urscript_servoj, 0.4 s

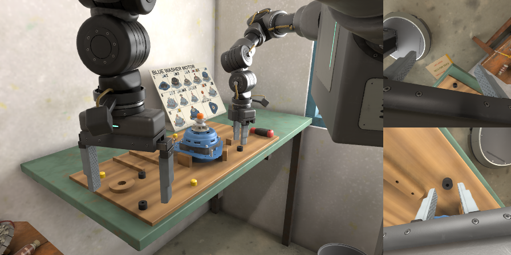R joints 93 59 -125 133 -64 -21 121, 330 -366 57, 0 0 -100, -61 79 0, 40. L joints 112 41 -114 130 -72 7 86, 420 271 205, 0 0 -100, 100 1 0, 110. Torso joints 767. Base. Camera 217 611 430, 27 -91 -32, -96 -29 -1
servoj([1.6210, 1.0344, -2.1891, 2.3248, -1.1128, -0.3622, 2.1108]) # right
rq_move(163) # right
servoj([1.9616, 0.7220, -1.9953, 2.2621, -1.2624, 0.1242, 1.5033]) # left
rq_move(0) # left
set_torso([0.767])
set_base([0.000, 0.000, 0.0000])

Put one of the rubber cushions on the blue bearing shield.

servoj([1.5007, 1.0360, -2.1310, 2.2704, -1.0933, -0.4147, 2.0563]) # right
servoj([1.9626, 0.7233, -1.9952, 2.2621, -1.2627, 0.1253, 1.5020]) # left
set_base([0.000, 0.000, 0.0003])
